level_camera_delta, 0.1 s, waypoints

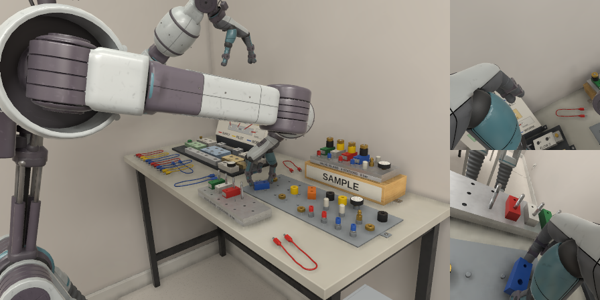R 102 485 1190, 0 100 0, -99 0 -16, 32, tips 21 21 153, 22 93 155, 9 54 88. L 50 46 1351, 0 100 0, -79 0 -62, 119, tips 22 14 152, 30 -130 154, 6 -130 154. Camera 1372, -2 29 96, 100 7 0

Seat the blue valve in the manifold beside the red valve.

R489449483500499500485t502523496i503478496m500500495 L500500499501500499500
